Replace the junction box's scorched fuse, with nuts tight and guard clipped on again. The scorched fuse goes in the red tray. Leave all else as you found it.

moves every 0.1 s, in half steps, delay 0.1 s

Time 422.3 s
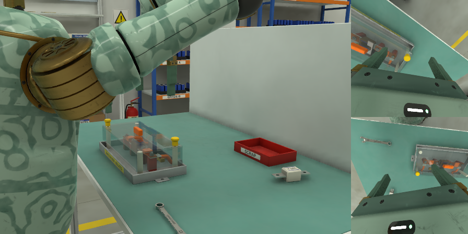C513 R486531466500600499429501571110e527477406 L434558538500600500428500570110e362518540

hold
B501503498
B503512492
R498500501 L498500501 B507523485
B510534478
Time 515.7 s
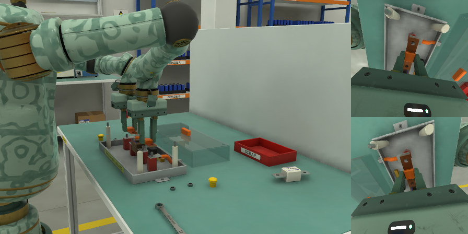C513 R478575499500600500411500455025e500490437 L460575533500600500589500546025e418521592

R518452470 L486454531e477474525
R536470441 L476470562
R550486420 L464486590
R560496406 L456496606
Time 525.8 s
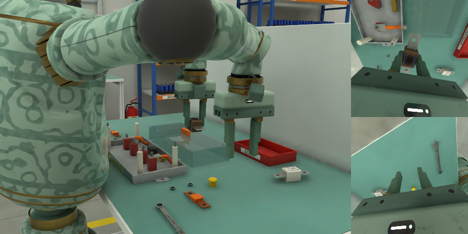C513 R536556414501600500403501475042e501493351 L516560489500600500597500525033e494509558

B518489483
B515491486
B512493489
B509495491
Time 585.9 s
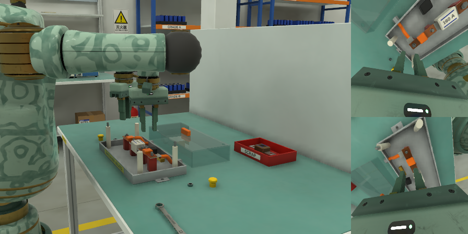C513 R482566498500600501410501457023e502508427 L454566549501600500469500405023e404515603

R544500451498406499500 L471498548499428502500e450488524
R546500452498406499500 L471502548500428500500
R544500451500406500500 L473502547502428501500
R542500449501406498500 L475500547502426501500
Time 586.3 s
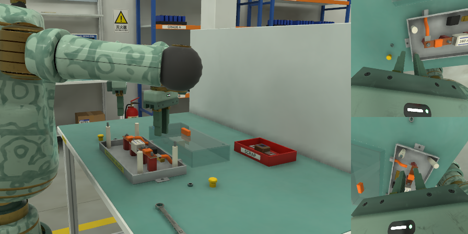C513 R491566489500600501453500412023e501513418 L448566558500600499518499402023e395513607

R542500449501406498500 L475502547500426500500
R544498451500406500500 L476506545500430500500
R543498453500406500500 L479518540500440500500
R541502453501408498500 L484532531499452502500
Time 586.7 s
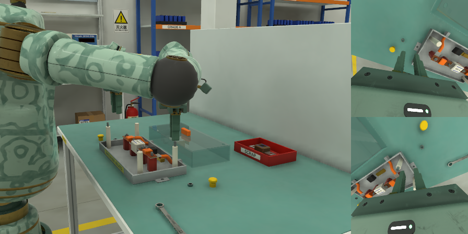C513 R501566478499600501524501403023e498517406 L443567568501600500568499426023e384510610

R540518457501416498500e482534466 L489542520500470500500
R535536462500428500500 L491546510500486500500
R523550475500452500500 L495548503500494500500
R509556488501476498500 L500548500
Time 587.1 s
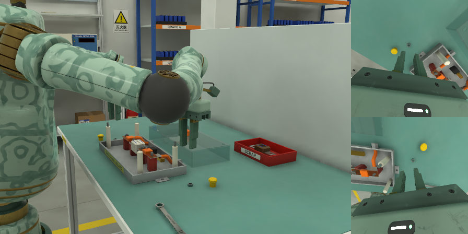C513 R510570469499600501577502436023e494524398 L440575573500600499584500446023e379514611

R501560496501490498500 L500546500
R498560499 L498544499
R498552499 L499534498
R499540498 L499520498
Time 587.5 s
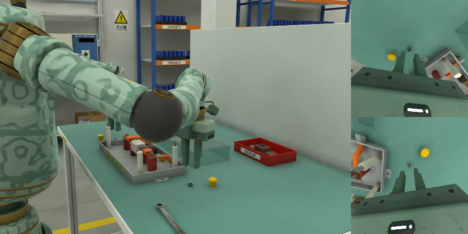C513 R511583467499600501584501446023e491532397 L440586573500600499585500447023e379519610

R499524498 L499510498
R498510499 L498506499
R500502500 L500502500
R500500500
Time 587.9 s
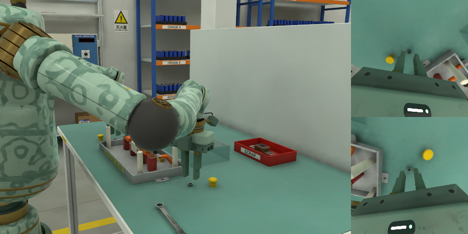C513 R511589467499600501584501445023e490535397 L440589573500600499585499447023e380521610

hold
hold
hold
R498508499 L498510499
R498520499498500499500 L498520499
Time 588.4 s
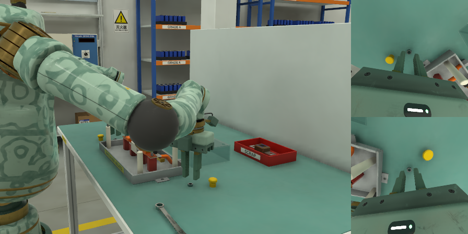C513 R511590467499600501584501445023e490535397 L440590573500600499585499447023e380521610

R498522499 L500522500
R500520500 L499518502502502501500
R500514500 L498512501
R501508498 L498506499500500500500
